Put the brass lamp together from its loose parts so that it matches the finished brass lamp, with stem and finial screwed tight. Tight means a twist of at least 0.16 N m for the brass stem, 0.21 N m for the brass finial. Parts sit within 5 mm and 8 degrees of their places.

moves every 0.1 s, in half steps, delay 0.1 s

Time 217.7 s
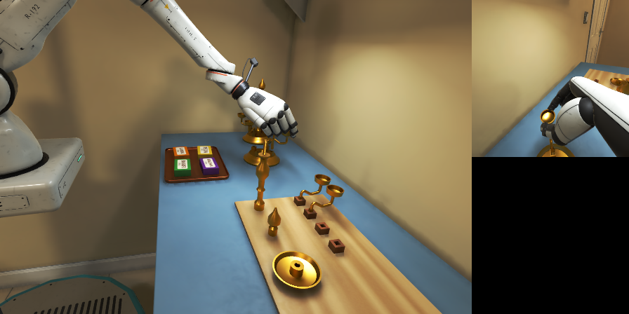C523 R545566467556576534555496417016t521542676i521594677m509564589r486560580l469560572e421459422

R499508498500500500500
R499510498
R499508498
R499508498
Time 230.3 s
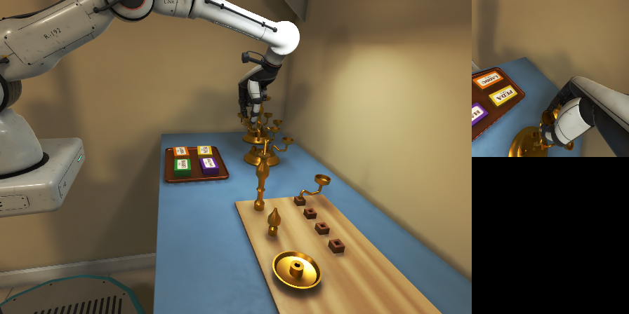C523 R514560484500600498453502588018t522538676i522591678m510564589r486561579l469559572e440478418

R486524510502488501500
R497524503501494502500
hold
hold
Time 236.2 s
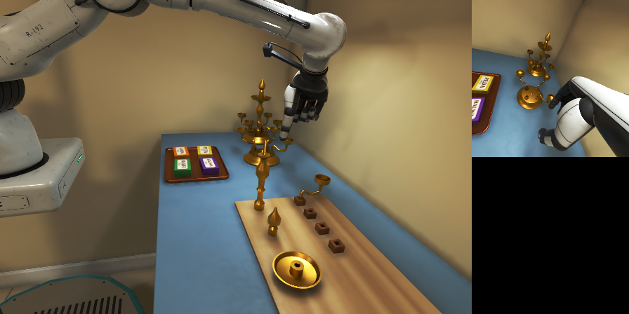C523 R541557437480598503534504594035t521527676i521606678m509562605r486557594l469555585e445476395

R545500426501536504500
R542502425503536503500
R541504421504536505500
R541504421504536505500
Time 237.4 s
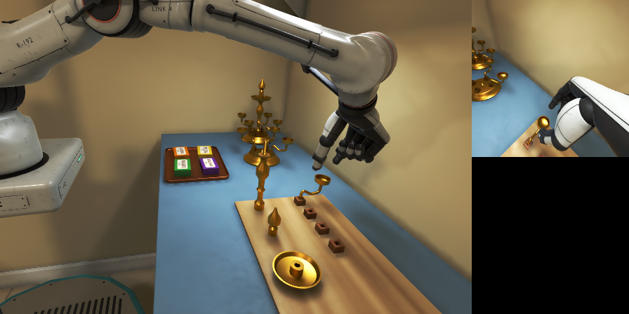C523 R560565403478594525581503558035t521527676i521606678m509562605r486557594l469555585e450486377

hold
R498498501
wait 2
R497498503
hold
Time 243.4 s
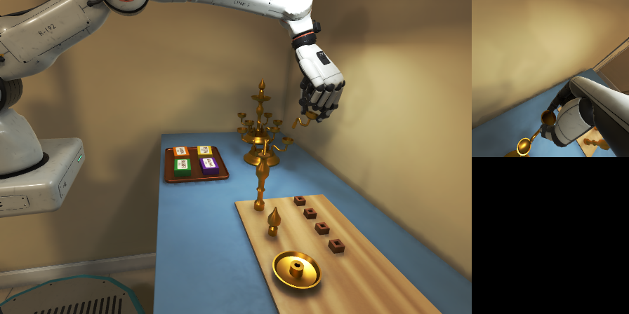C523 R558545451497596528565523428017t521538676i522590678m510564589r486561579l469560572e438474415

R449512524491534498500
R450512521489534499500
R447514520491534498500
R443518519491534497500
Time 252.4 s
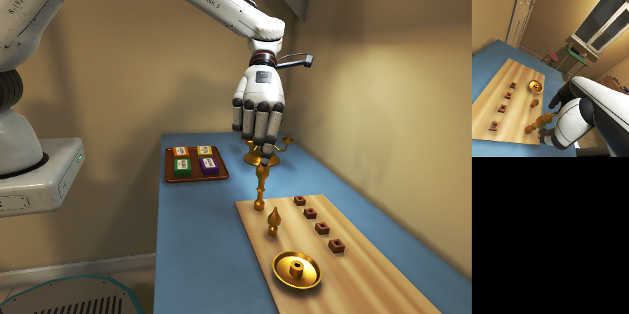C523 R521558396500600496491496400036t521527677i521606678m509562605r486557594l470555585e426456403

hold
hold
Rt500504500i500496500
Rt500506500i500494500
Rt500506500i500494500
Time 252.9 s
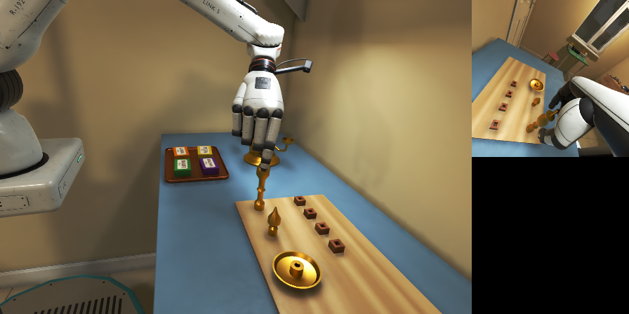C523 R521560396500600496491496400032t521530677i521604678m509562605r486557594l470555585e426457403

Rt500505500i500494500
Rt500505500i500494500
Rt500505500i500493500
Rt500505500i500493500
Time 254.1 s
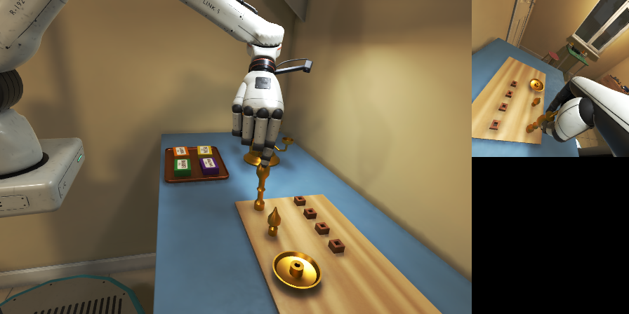C523 R521560396500600496491496400005t521546677i523583678m509562605r486557594l470555584e426457403

Rt502519494i503482494l501500496
R498494499m500500495r500500496l501501496
R498478501m500500495r500500496l501501496
R499462504r500500496
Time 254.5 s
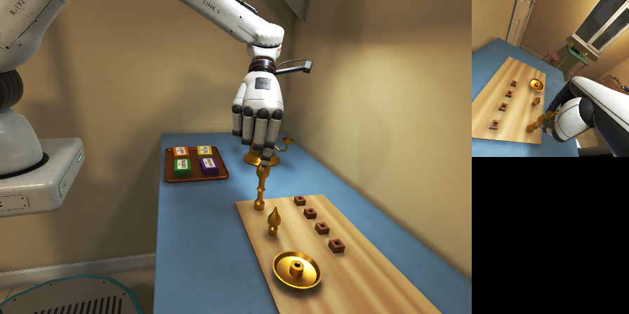C523 R521559396500600496491496400003t522548676i523582678m509562598r486557588l470556579e426457403

R502458520502494499500t501516495m500500496r500501496l500501497
R503462539501486502500m500500496r500501496l500501497
R509466566500478500500
R514470590500472500500m500500496r499501496l500501497
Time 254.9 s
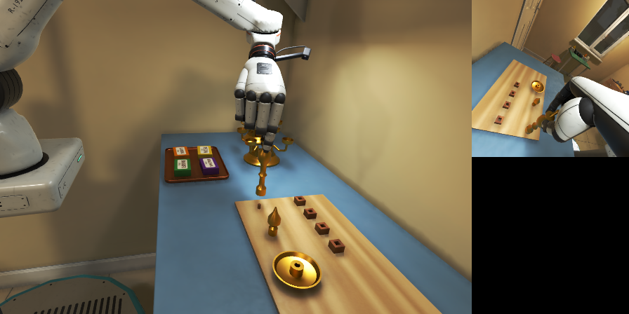C523 R522551405500600496501496400002t522548676i523582678m509562594r486558583l470557575e424455406

R511474599500470500500
R507476602500470500500m500501497r499502498l500501498
R506476603501472498500
R507478600501474498500
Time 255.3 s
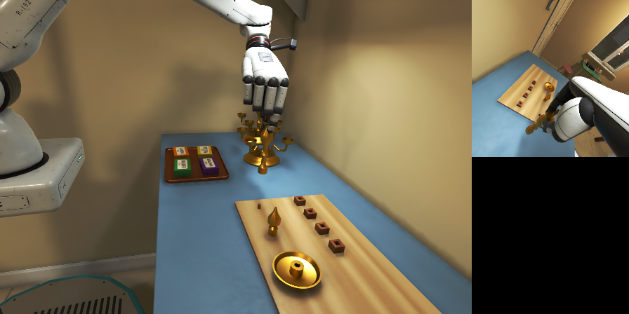C523 R524547424501600495521495402003t521548676i523582678m509563590r486559580l469559573e423457412

R514478602501474498500m500501499r500502499l500501500
R517482606502472499500
R518486609503472497500
R517488606503472495500
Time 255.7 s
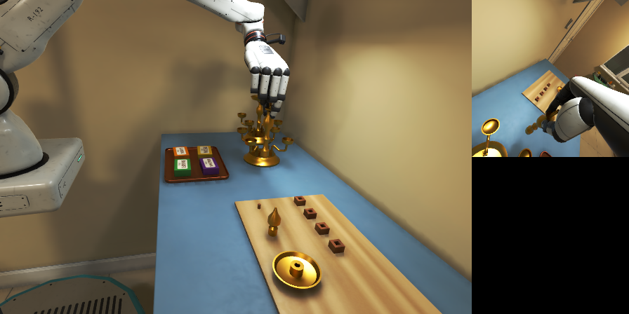C523 R528544450503600496542495410003t521548676i523582678m509564589r486561580l469560572e424462423

R509492606503472497500
R501498600504472499500
R493508590502474499500
R491514574502480501500
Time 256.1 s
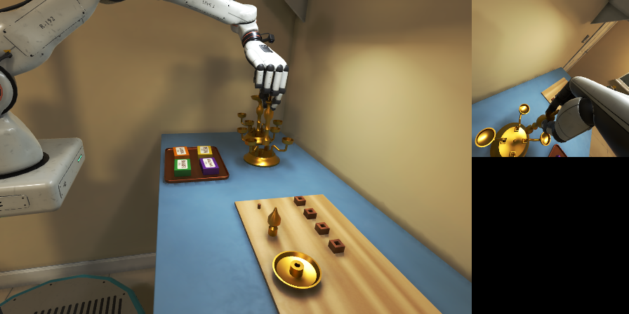C523 R529544473503600496560495420003t521548676i523581678m509564589r486561580l469560572e424469431

R492522544502488501500
R496526516
R498516501504498499500
R499502496
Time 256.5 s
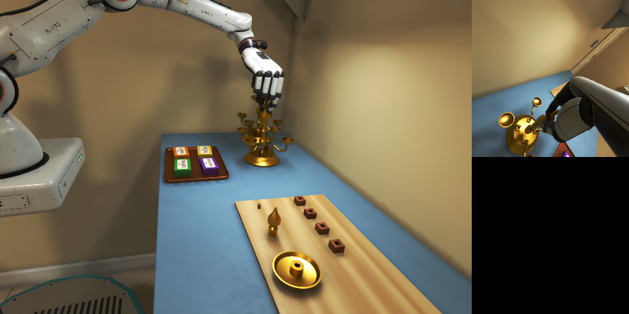C523 R528550479503600496564496423003t521548676i523581678m509564589r486561580l469560572e425472434

hold
hold
hold
hold
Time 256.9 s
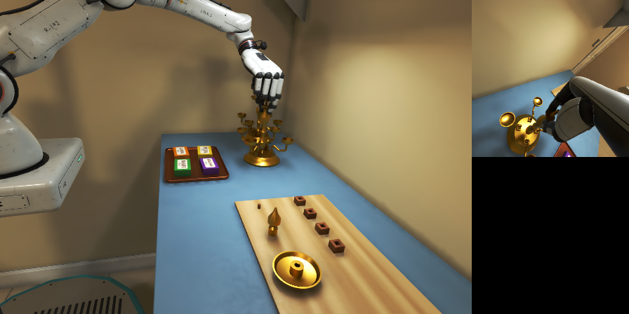C523 R528550479503600498564496424003t521548676i523581678m509564589r486561580l469560572e424471434

R499494496t502516495
R501494496
hold
R499496496
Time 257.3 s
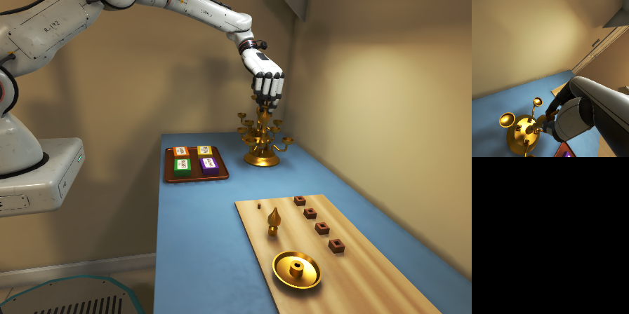C523 R528550479503600498564496424003t521548676i523581678m509564589r486561580l469560572e424471434

hold
hold
R499496496
R498500492498500499500
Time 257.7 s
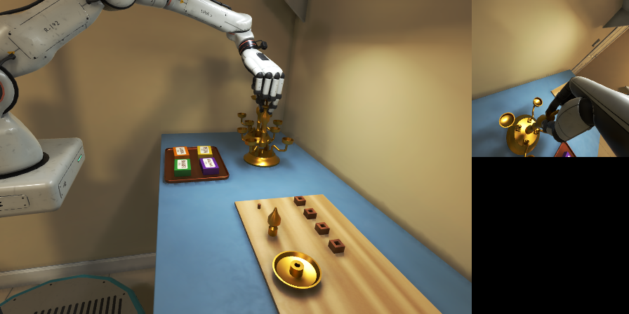C523 R528550479503600498564496424003t521548676i523581678m509564589r486561580l469560572e424471434

R500504492
R498504494
R498506494
R496504495t503516496
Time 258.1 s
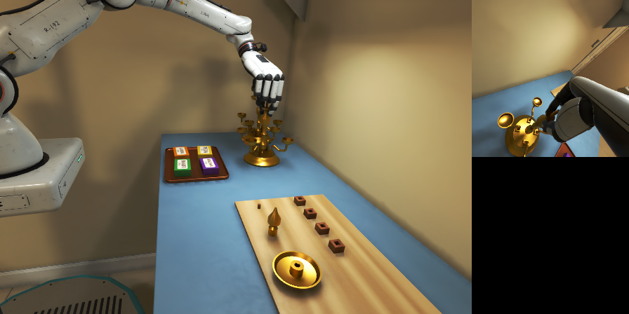C523 R528551478504600496564495424003t521549676i523581678m509564589r486561580l469560572e424471434

R497504497
R499502496
R499506496
R499496498
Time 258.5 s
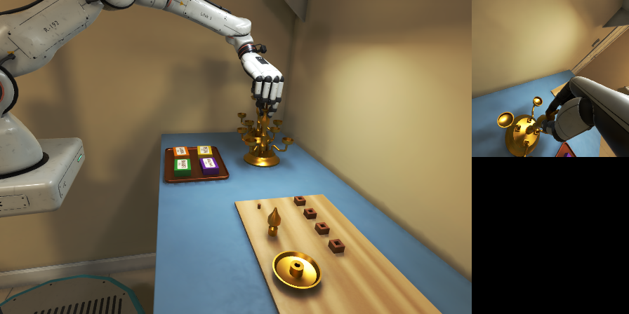C523 R528552477504600497564495424003t522549676i523581678m509564589r486561580l469560572e424471434

R498494499
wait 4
R499496496
R499500496
R497504497
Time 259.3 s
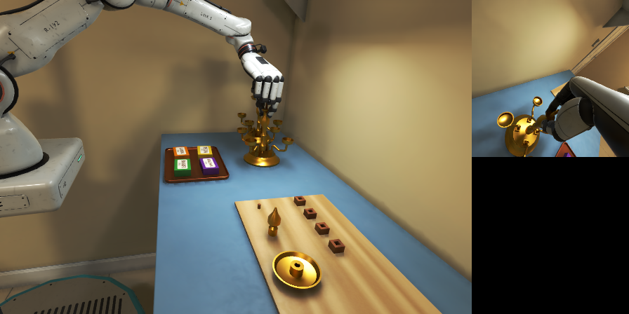C523 R528552478504600496564495424003t522548676i523581678m509564589r486561580l469560572e424471434

R497508497
R499496498
hold
hold
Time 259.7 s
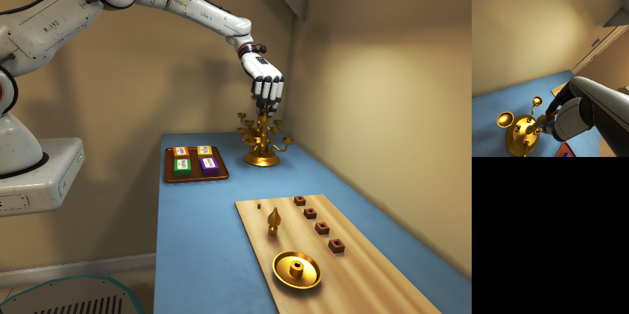C523 R528552478504600496564495424003t522548676i523581678m509564589r486561580l469560572e424471434

R497496497
hold
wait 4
R499494498
R499492496
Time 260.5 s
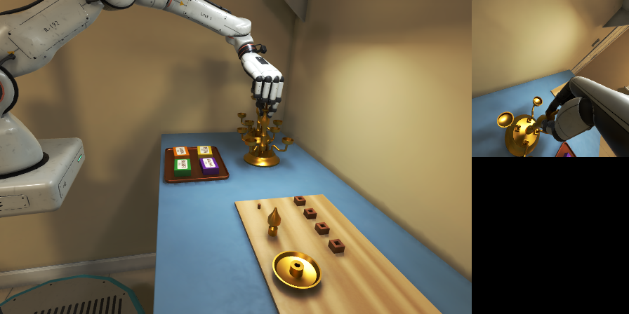C523 R528552478504600496564495424003t522548676i523581678m509564589r486561580l469560572e424471434

hold
R497490497
R497492497
R497496497
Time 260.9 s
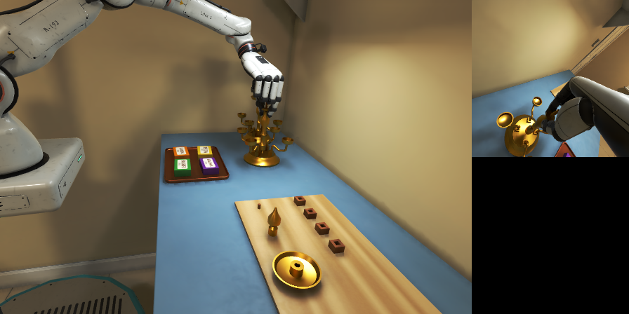C523 R528552477504600496564495424003t523548676i523581678m509564589r486561580l469560572e424470433

hold
R499498498
R499498498
hold
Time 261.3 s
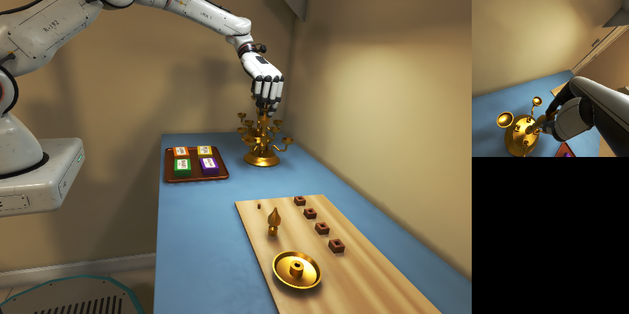C523 R528552477504600496564495424003t523548676i523581678m509564589r486561580l469560572e424470433

R497498497
R497498497
R499500496
R499500498
R498498499
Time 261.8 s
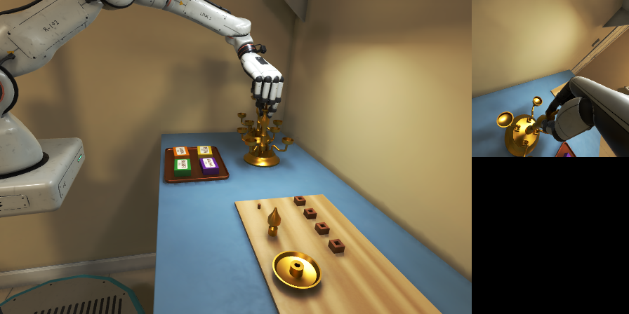C523 R528553477504600496564495424003t523548676i523581678m509564589r486561580l469560572e424470433

R496494501
R498494501
R502494499
R503492497
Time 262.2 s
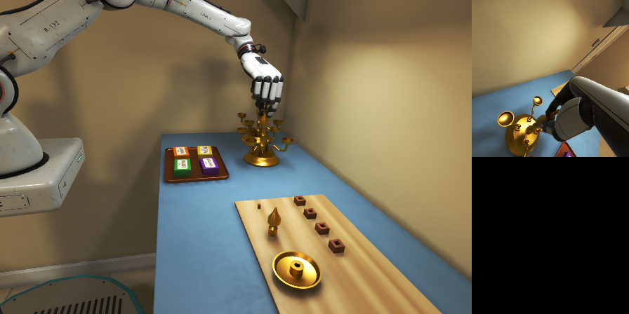C523 R527552478504600496564495424003t523548676i523581678m509564589r486561580l469560572e424471434

hold
R501494496
R499498496
hold
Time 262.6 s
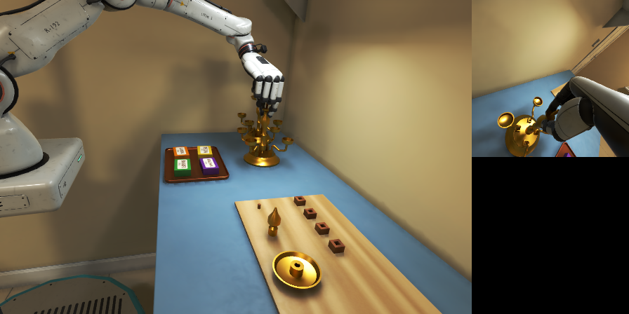C523 R528552478504600496564495424003t523548676i523581678m509564589r486561580l469560572e425471434

R499498498
R498496499
R497498497
hold
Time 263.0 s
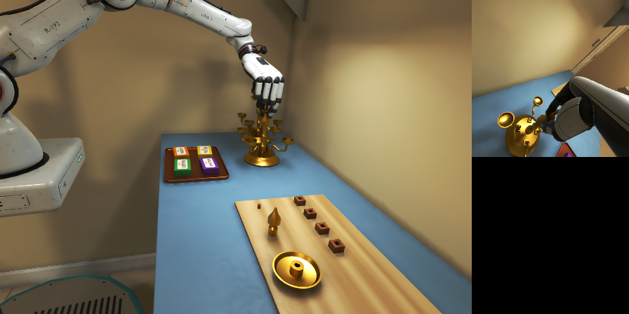C523 R528553478504600496564495424003t523548676i523581678m509564589r486561580l469560572e425471434

R499498498
R499498498t501516495
hold
R499498496
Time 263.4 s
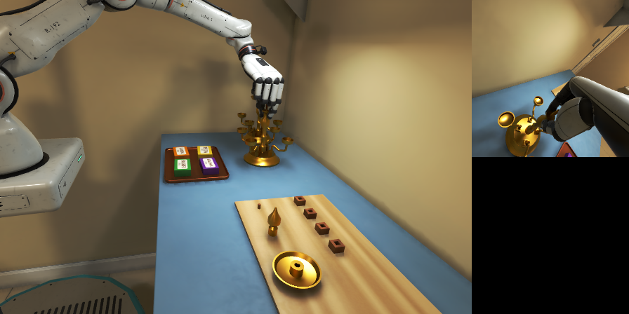C523 R528554478504600496564495424003t522548676i523581678m509564589r486561580l469560572e425471434

hold
R498498499
R498498499
R498498499501502502500
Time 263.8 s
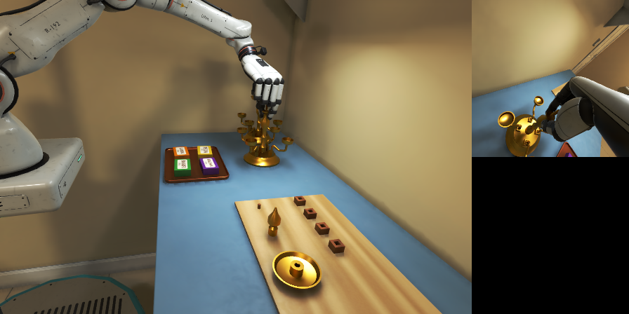C523 R528554478504600496564495424003t522548676i523581678m509564589r486561580l469560572e425471434

R499498496
R499498496500500500500
R497500497
R499498496
